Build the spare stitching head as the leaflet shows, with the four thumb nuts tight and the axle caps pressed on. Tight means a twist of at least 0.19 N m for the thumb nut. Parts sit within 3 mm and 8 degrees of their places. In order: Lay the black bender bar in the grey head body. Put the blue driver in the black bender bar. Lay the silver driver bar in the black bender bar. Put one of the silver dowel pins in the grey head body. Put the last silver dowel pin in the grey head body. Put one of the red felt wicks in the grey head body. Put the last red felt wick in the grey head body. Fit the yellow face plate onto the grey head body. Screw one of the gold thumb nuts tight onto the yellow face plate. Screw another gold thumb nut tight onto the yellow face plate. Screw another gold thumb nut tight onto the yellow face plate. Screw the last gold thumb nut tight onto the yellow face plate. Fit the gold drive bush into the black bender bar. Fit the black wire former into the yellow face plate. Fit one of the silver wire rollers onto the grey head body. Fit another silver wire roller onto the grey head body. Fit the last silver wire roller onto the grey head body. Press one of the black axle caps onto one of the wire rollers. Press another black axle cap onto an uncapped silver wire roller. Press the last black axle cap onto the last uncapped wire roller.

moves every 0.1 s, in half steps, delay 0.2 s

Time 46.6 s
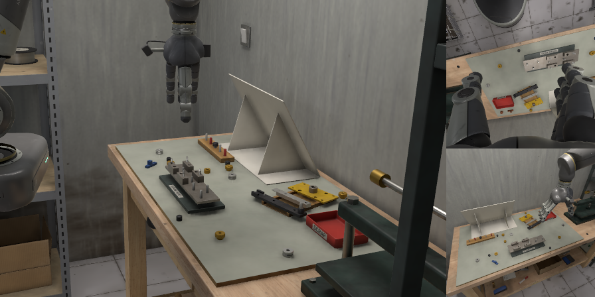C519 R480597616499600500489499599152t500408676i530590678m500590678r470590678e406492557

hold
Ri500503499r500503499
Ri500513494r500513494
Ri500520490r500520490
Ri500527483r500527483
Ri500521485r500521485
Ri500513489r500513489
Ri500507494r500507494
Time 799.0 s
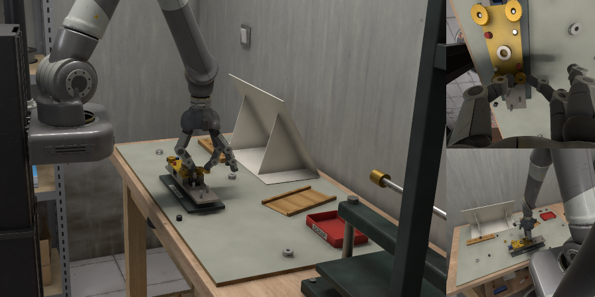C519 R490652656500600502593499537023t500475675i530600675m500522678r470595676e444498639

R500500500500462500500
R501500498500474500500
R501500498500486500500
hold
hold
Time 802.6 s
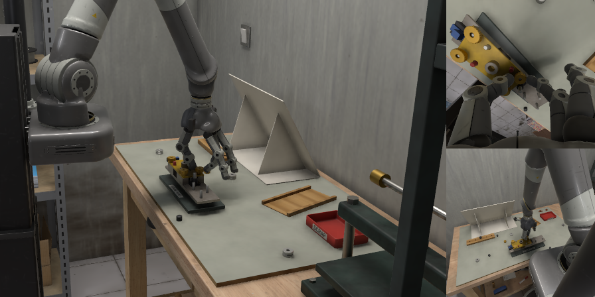C519 R488652655501600501592500460025t500474676i530595676m500522678r470594676e440499645

R500498500498452499500t500499500i500516489r500516489
R500500500500442500500i500514490r500514489
R500500500500434500500i500510492r500510492
R501500498500432500500r500506495
R498500499500434500500i500503498
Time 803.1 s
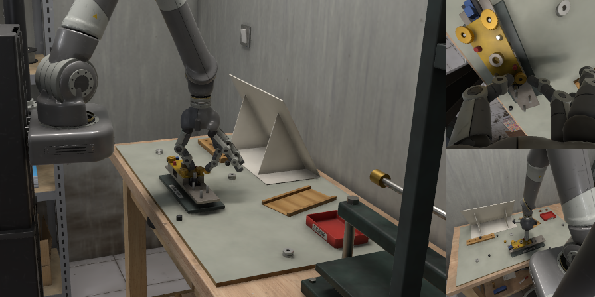C519 R489652655501600501600499504027t500474676i530621660m500524678r470620661e442498641

R500500500500440500500
R498500499500448500500
R498500499500460500500
R500500500500474500500
R500500500500488500500
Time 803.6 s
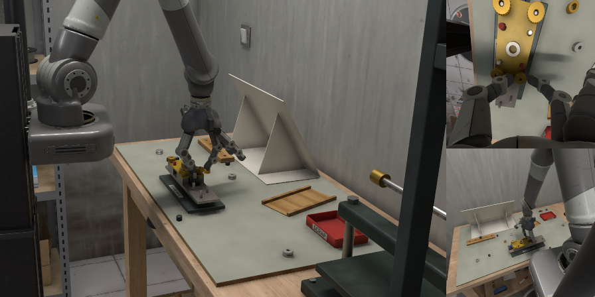C519 R490652656500600501581499558027t500474676i530625657m500524678r470624657e444498637

hold
R500500500500500500500
hold
Rt500504500m500496500
Rt500502500i500499501m500496499
Rt500505499i500496504m500492498r500496504
Rt500501500i500500499m500498500r500501500
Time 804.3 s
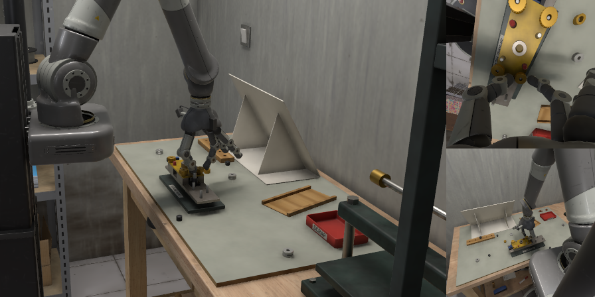C519 R490652656500600501576499565026t500474676i530625657m500523678r470624657e445498637

Rt500504499i500499500m500493498r500498501
Rt500507498i500497503m500488496r500496503
R500500500500502500500t500509497i500495504m500485495r500492506
R500500500500510500500i500493505m500486495r500493505
R500500500500522500500t500509497i500493505m500486495r500496503
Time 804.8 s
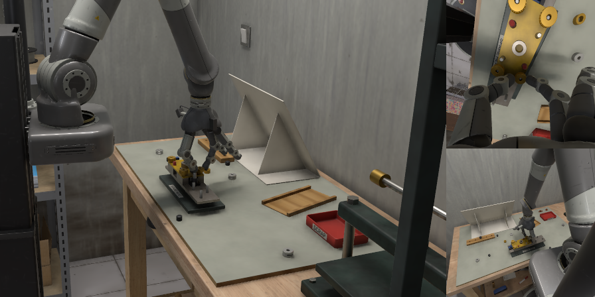C519 R490652656500600501576499565020t500477675i530619662m500521678r470619662e445498637

R500500500500536500500i500492505r500499501
R500500500500548500500i500492505
R500500500500558500500i500492505r500501499
R500500500500566500500i500492505
R500500500500568500500
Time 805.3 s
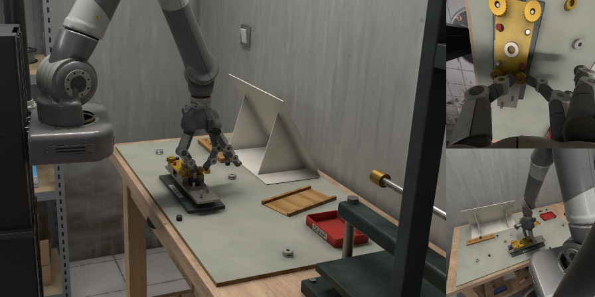C519 R490652656500600501591499542019t500477675i530608670m500520678r470608670e444498639

R500498500500566500500r500497502
R500498500501560498500r500495503
R500500500501552498500
R500500500500540500500
R500500500500526500500
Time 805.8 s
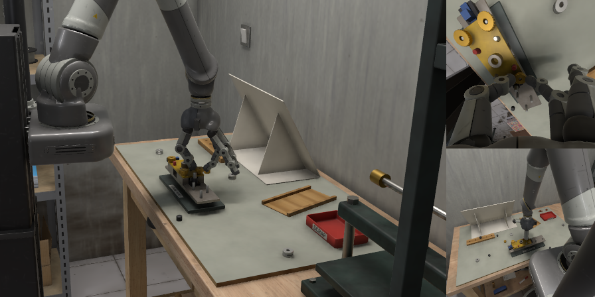C519 R489652655501600501598499480019t500478675i530600675m500520678r470606671e441498643

R500500500500512500500m500486495r500498501
R500500500500504500500
hold
Rr500498501
Rt500507498m500489496
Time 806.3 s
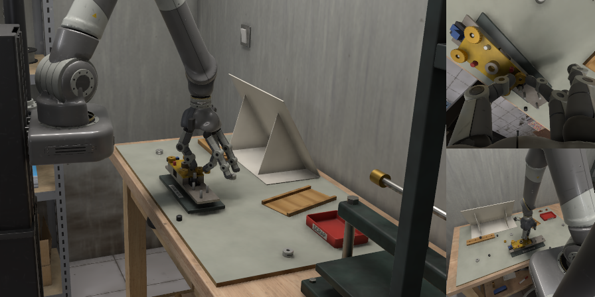C519 R488652655501600501591499459019t500478675i530600675m500520678r470601674e440499645

Rt500502499m500496499r500499500
Rt500499500m500501500r500501499
Rt500498500m500502500r500502499
Rt500498500m500502500
hold
R501500498500498500500t500499500
R501500498500490500500i500504497m500501500r500504498
R500500500500478500500i500510494r500509494
R500500500500464500500r500508495
R500500500500452500500
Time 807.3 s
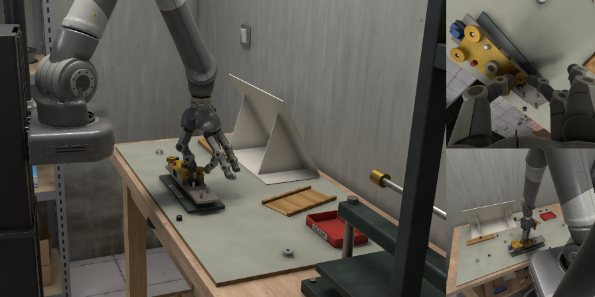C519 R488652655501600501593499464025t500475675i530602673m500523678r470605672e440498644

R500498500500440500500
R500498500500434500500
R498500499500432500500i500504497r500503498
R500500500500432500500t500499500i500509493m500501500r500507494
R500500500500438500500i500510492r500508493
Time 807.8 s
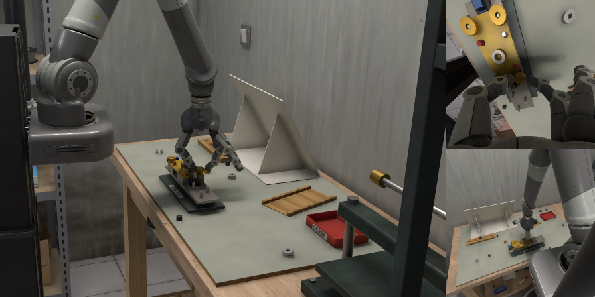C519 R489652655501600501598499518025t500475675i530610669m500523678r470612667e443498639

R500500500500448500500i500509493r500508493
R500500500500462500500i500507495r500507495
R501500498500474500500
R501500498500486500500i500502498r500502498
hold
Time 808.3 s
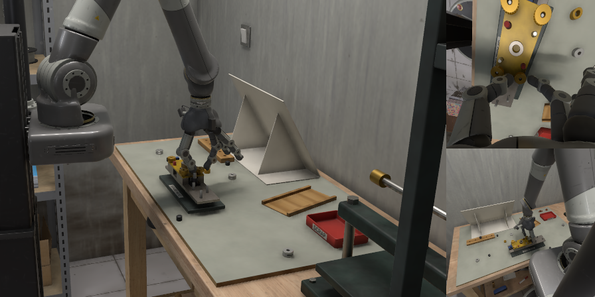C519 R490652656500600501579499561027t500474676i530623659m500524678r470622659e445498636

Ri500503497r500501499
hold
Rt500503500i500503497m500496500
Rt500504500
Rt500501500m500498499
Rt500504499i500502498m500494498r500497503
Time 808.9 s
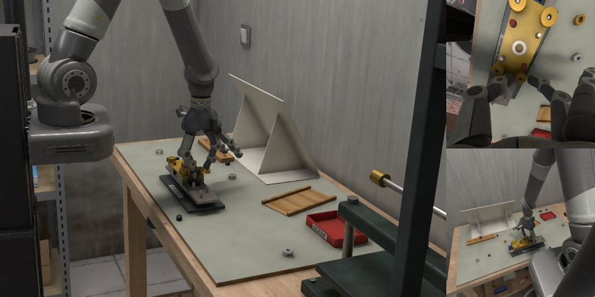C519 R490652656500600501575499566024t500475676i530621660m500522678r470625657e445498636

Rt500507498i500498502m500488496r500493506
Rt500509497i500494505m500486495r500493506
R500500500500502500500i500492506r500492506
R500500500500510500500t500509497i500492506m500487495r500492506
R500500500500522500500i500494504r500492506
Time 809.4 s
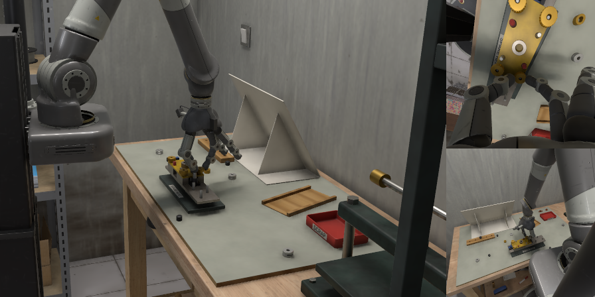C519 R490652656500600501575499566019t500477675i530618663m500519677r470619662e445498636

R500500500500536500500i500494504m500487496r500492505e492500517
R500500500500548500500i500495503r500492505
R500500500500560500500i500495503r500492505
R500500500500568500500i500496502r500492505
R500500500500570500500i500496502r500493503
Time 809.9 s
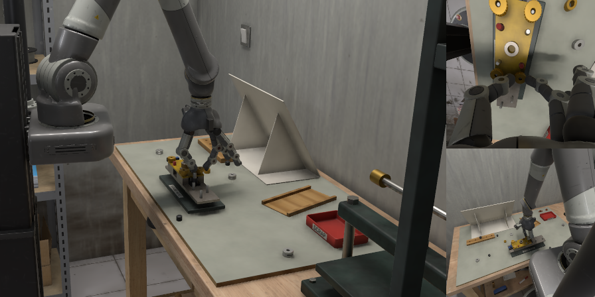C519 R490652656500600501593499538019t500477675i530607671m500519677r470606671e443498640

R500500500500568500500t500509497i500496502r500496502
R500500500500562500500i500496502r500497501
R500502500500552500500i500496502r500496502
R500502500500540500500
R500502500500528500500i500497501
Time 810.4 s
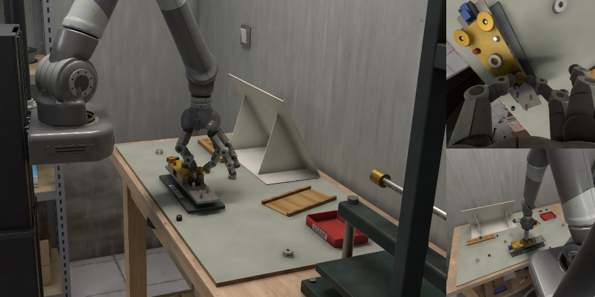C519 R489652655501600501597499475018t500478675i530601674m500519677r470598675e441498644

R500502500500514500500
Ri500497501
Rt500506499m500491497r500501499
Rt500503499i500504498m500495498r500506497
Rt500502500m500496499
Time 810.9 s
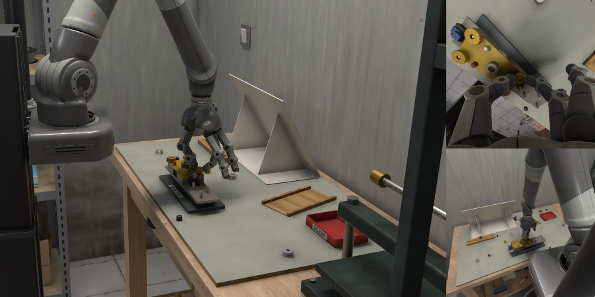C519 R488652655501600501591500458017t500478675i530596676m500519678r470595677e440498645

Rt500501500i500501499m500498500r500501500
Rt500499500i500497501m500500499r500496502
Rt500498500m500501500
Rm500502500
hold
Rm500501500
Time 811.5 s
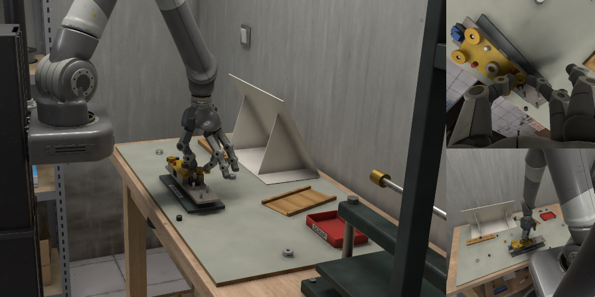C519 R488652655501600501591500458021t500476675i530596675m500521678r470596676e440498645

Rt500499500
Rt500499499
R500500500500494500500
R500500500500488500500
R500500500500476500500t500501500
R500500500500466500500
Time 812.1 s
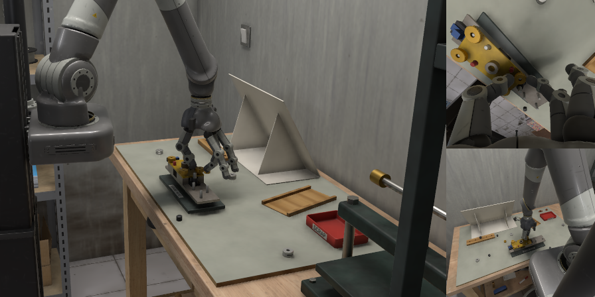C519 R488652655501600501593500463024t500475675i530596675m500522678r470596676e440498645

R500500500500462500500
R501500498500464500500i500508496m500501500r500508496
R501500498500474500500
R500500500500484500500
R500502500500492500500m500501500
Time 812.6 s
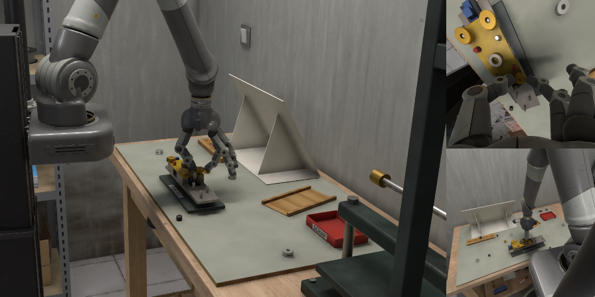C519 R489652655501600501600500492024t500475675i530600673m500522678r470599674e442498643

Ri500501500
R500504500
hold
hold
Rt500500501
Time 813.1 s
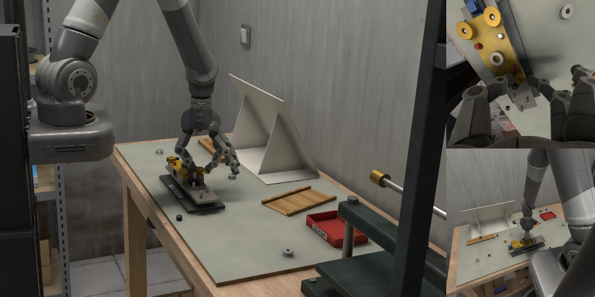C519 R489653655501600501600500497025t500475675i530605671m500523678r470603672e442498642

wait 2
Rt500499500i500520485m500495500r500522484
R500502497
Rt500499500i500516488m500495500
Rt500505499i500505496m500494498r500505496
Rt500516495i500496503m500478491r500496504
Rt500525489i500493506m500465481r500493506
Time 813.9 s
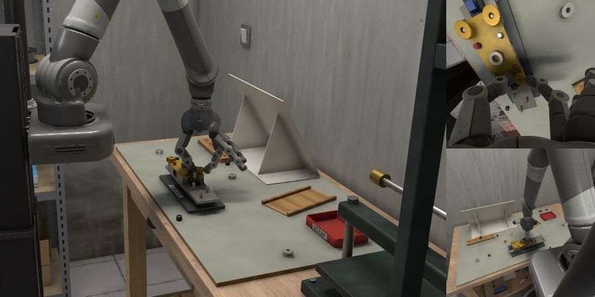C519 R489653655501600501600499497022t500474676i530624657m500520678r470625657e443498642

Rt500527488i500492506m500461478r500492507
R500498500t500527488i500492506m500460478r500492506
R500498500500502500500i500492506r500492506
R500498500500508500500i500492505r500492506
R500498500500510500500i500492505r500492505
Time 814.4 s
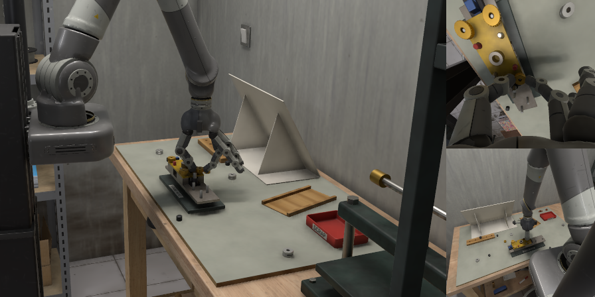C519 R489653655501600501600499496017t500478675i530613666m500518677r470613666e443499643

R500498500500512500500i500492505r500495503
R500498500500512500500i500492505
R500498500500512500500i500492504r500496502
R500498500500512500500i500493504r500495503
R500498500500512500500i500494503r500495503
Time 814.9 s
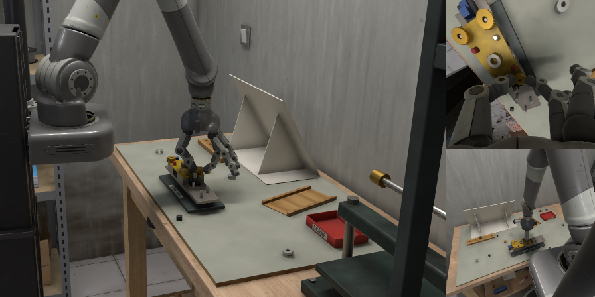C519 R489653655501600501599499485017t500478675i530600674m500518677r470605672e442499644

R500498500500510500500
R502498501502508501500
hold
R500498500500504500500
R500498500500506500500
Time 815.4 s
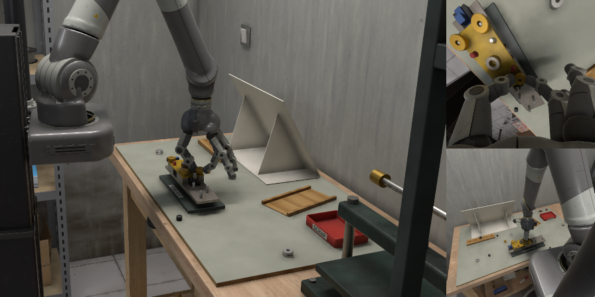C519 R489653655501600501598500478017t500478675i530595676m500518677r470600674e442499644

R502498501500506500500
R502498501500504500500
R500498500500504500500
R500498500500506500500
R500498500500506500500
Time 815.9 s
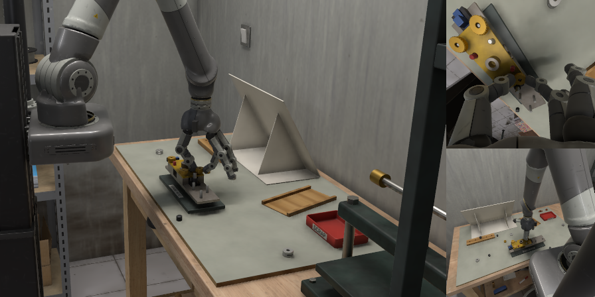C519 R489653655501600501597499475017t500478675i530595676m500518677r470600674e442499644

R500498500500506500500
hold
R502498501500504500500
R502498501500506500500
R500498500500506500500
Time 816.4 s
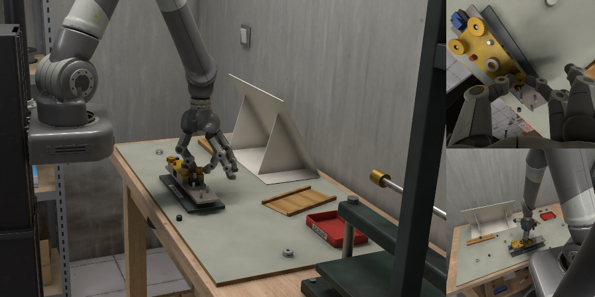C519 R488653655501600501596499471017t500478675i530595676m500518677r470600674e441499644

R500498500500506500500
R500498500500506500500
hold
R500498500500504500500
R500498500500506500500
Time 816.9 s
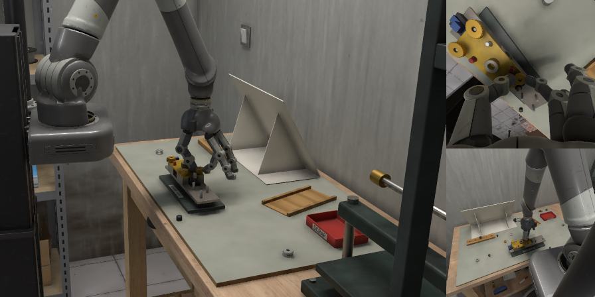C519 R488653655502600501595499468017t500478675i530595676m500518677r470600674e441499645

R500498500502506501500
R500498500502506501500
R500498500500506500500
R500498500500506500500
hold
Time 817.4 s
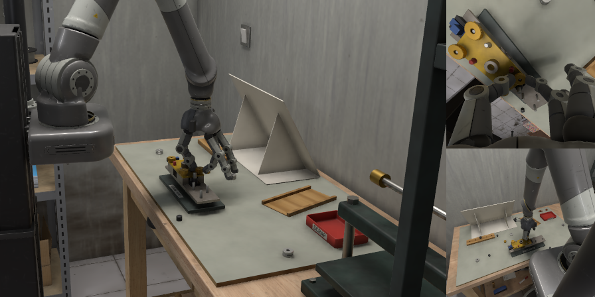C519 R488653655501600501593499464017t500478675i530595676m500518677r470600674e441499645

hold
hold
hold
R500496500
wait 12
Rt500523490m500466482
Rt500510497m500485495
Rt500499500m500500501
Rt500498500m500501500
R500498500499502502500t500497499m500502499
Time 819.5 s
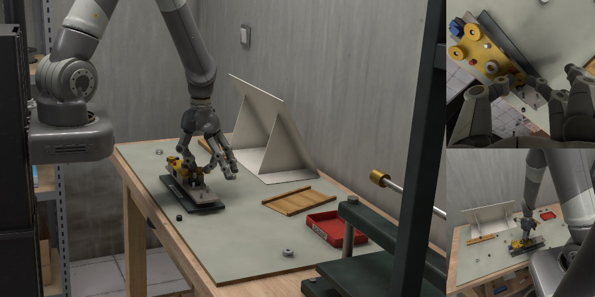C519 R488653655501600502593499463019t500476675i530595676m500519678r470600674e441499645

R500500500m500502499
hold
Rt500500501
Rt500500501i500510495m500502500r500508495
R501494498i500517491m500503500r500514491
R501488498t500499500i500519489r500514491
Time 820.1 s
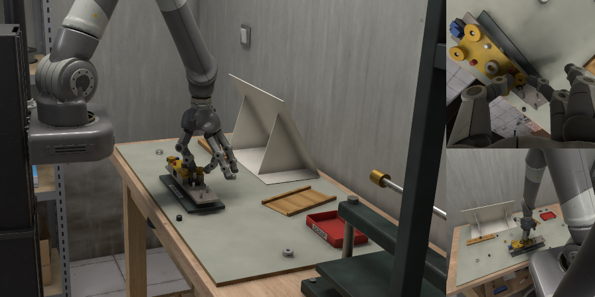C519 R488653655501600501593500462025t500474675i530597676m500522678r470602674e441499645

R500478500t500499500i500516489r500514490
R500466500i500511491r500511491
R500456510500496500500i500509492r500508493
R503456522500492500500i500506495
R506470541500486500500i500504497r500505496
